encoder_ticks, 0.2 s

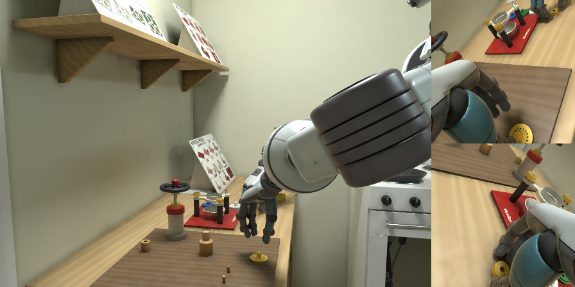R joints 74 61 -82 99 88 -37 -28, 648 -260 26, 0 0 -100, 54 84 0, 35, tips 22 31 153, 34 86 154, 9 86 155. L joints 80 62 -94 129 34 -51 51, 528 151 86, 0 1 -100, -85 53 0, 40, tips 21 -28 153, 34 -88 154, 9 -88 154. Torso joints 525. Base. Camera 282 1089 457, 37 -92 -12, -93 -37 -1
2886,2740,1110,3173,3049,1624,1729,35,22,31,153,34,86,154,9,86,155,2960,2758,980,3515,2436,1471,2630,40,21,-28,153,34,-88,154,9,-88,154,525,0,0,2048

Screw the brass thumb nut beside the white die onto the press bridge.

2883,2739,1110,3169,3049,1626,1725,35,22,30,153,34,86,154,9,86,154,2960,2758,980,3515,2436,1471,2630,40,21,-28,153,34,-87,154,9,-88,154,525,0,0,2048
